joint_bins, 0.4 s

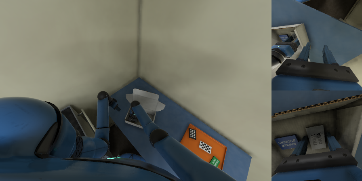R joints -42 35 41 0 -75 44, 477 144 19, 0 0 -100, 2 100 0, 65. L joints 24 4 105 19 -105 -39, 458 312 130, 17 -26 -95, 36 91 -19, 44. Torso joints 771. Base. Camera 103 23 893, 61 19 -77, 30 -95 0

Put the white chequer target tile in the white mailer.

128 121 148 128 115 128 177 128 128 128 128 128 128 119 128 128 128 128
